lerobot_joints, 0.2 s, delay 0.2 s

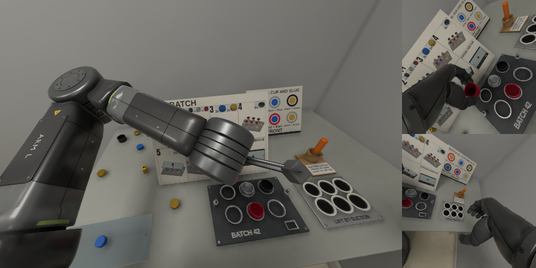R joints 146 78 -75 129 -72 108 -125, 299 -303 304, 0 0 -100, 100 0 0, 60, tips 15 10 124, 21 85 126, 4 85 125, -12 85 122, -27 83 111. L joints 118 24 -89 131 73 -93 102, 382 20 133, 0 0 -100, -100 8 0, 33, tips 15 -20 125, 24 -68 125, 6 -69 125, -10 -42 56, -22 -42 51. Torso joints 192. Base. Camera 153 25 464, 72 25 -65, 29 -96 -5
{"right_j1.pos": 146.1, "right_j2.pos": 77.8, "right_j3.pos": -75.2, "right_j4.pos": 129.3, "right_j5.pos": -71.7, "right_j6.pos": 107.6, "right_j7.pos": -125.3, "right_grip.pos": 63, "right_thumb_x.pos": 15.1, "right_thumb_y.pos": 9.5, "right_thumb_z.pos": 124.3, "right_index_x.pos": 20.9, "right_index_y.pos": 84.9, "right_index_z.pos": 125.5, "right_middle_x.pos": 4.1, "right_middle_y.pos": 84.9, "right_middle_z.pos": 125.4, "right_ring_x.pos": -12.4, "right_ring_y.pos": 84.9, "right_ring_z.pos": 121.7, "right_little_x.pos": -26.6, "right_little_y.pos": 83.2, "right_little_z.pos": 110.8, "left_j1.pos": 118.4, "left_j2.pos": 24.2, "left_j3.pos": -89.3, "left_j4.pos": 130.6, "left_j5.pos": 73.3, "left_j6.pos": -92.9, "left_j7.pos": 101.9, "left_grip.pos": 35, "left_thumb_x.pos": 14.6, "left_thumb_y.pos": -20.4, "left_thumb_z.pos": 124.5, "left_index_x.pos": 23.7, "left_index_y.pos": -68.4, "left_index_z.pos": 125.2, "left_middle_x.pos": 6.2, "left_middle_y.pos": -69.1, "left_middle_z.pos": 125.2, "left_ring_x.pos": -10.0, "left_ring_y.pos": -42.2, "left_ring_z.pos": 56.1, "left_little_x.pos": -21.9, "left_little_y.pos": -42.2, "left_little_z.pos": 50.9, "t1.pos": 191.8, "forward.pos": 0.0, "left.pos": 0.0, "turn_left.pos": 0.0}

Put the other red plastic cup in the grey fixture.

{"right_j1.pos": 146.4, "right_j2.pos": 77.7, "right_j3.pos": -75.0, "right_j4.pos": 129.1, "right_j5.pos": -71.5, "right_j6.pos": 107.9, "right_j7.pos": -125.3, "right_grip.pos": 63, "right_thumb_x.pos": 15.2, "right_thumb_y.pos": 9.2, "right_thumb_z.pos": 124.3, "right_index_x.pos": 21.0, "right_index_y.pos": 84.5, "right_index_z.pos": 125.5, "right_middle_x.pos": 4.1, "right_middle_y.pos": 85.1, "right_middle_z.pos": 125.4, "right_ring_x.pos": -12.4, "right_ring_y.pos": 85.3, "right_ring_z.pos": 121.7, "right_little_x.pos": -27.6, "right_little_y.pos": 86.6, "right_little_z.pos": 108.7, "left_j1.pos": 111.5, "left_j2.pos": 23.4, "left_j3.pos": -97.9, "left_j4.pos": 133.3, "left_j5.pos": 60.8, "left_j6.pos": -89.7, "left_j7.pos": 106.0, "left_grip.pos": 19, "left_thumb_x.pos": 16.6, "left_thumb_y.pos": -33.4, "left_thumb_z.pos": 121.5, "left_index_x.pos": 22.8, "left_index_y.pos": -62.1, "left_index_z.pos": 123.7, "left_middle_x.pos": 6.2, "left_middle_y.pos": -64.1, "left_middle_z.pos": 123.2, "left_ring_x.pos": -10.1, "left_ring_y.pos": -42.4, "left_ring_z.pos": 55.9, "left_little_x.pos": -21.5, "left_little_y.pos": -42.2, "left_little_z.pos": 50.8, "t1.pos": 190.0, "forward.pos": 0.1, "left.pos": 0.1, "turn_left.pos": 0.0}
